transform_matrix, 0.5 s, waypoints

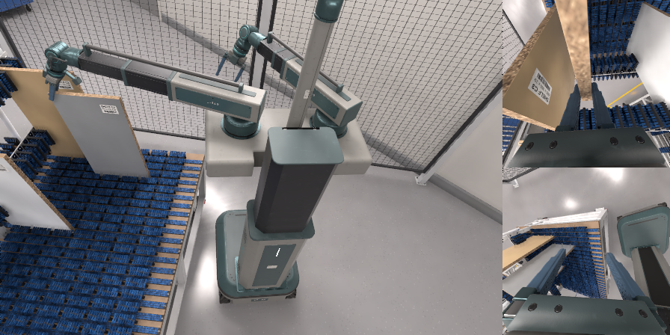R 466 203 1109, -10 38 -92, -45 -84 -30, 80. L 322 926 1110, 8 41 -91, -98 20 0, 19. Camera -801 306 2076, 60 -14 -79, -10 -99 10
right matrix: 0.886 -0.453 -0.097 0.466 -0.387 -0.839 0.382 0.203 -0.254 -0.301 -0.919 1.109; gripper: 0.080
left matrix: -0.178 -0.981 0.082 0.322 -0.891 0.196 0.410 0.926 -0.418 0.000 -0.908 1.110; gripper: 0.019

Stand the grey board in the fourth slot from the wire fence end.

right matrix: 0.886 -0.453 -0.097 0.466 -0.387 -0.839 0.383 0.202 -0.255 -0.302 -0.919 1.110
left matrix: -0.183 -0.981 0.070 0.324 -0.916 0.196 0.349 0.935 -0.356 -0.001 -0.934 1.105; gripper: 0.000
